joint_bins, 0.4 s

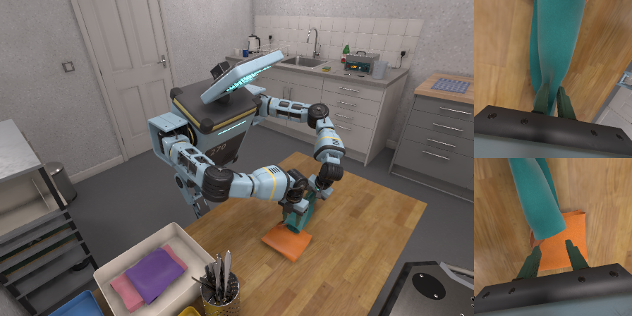R joints 113 13 -104 83 90 -75 -23, 518 -30 840, -1 -1 -100, 100 6 -1, 48. L joints 115 24 -114 77 114 -79 -38, 492 153 819, -39 -3 -92, -92 -9 39, 17. Torso joints 417. Base. Camera 917 -710 1651, -61 58 -54, 71 70 -4

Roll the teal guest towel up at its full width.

129 128 128 129 128 128 128 112 103 92 133 33 158 72 78 30 127 128 128 128
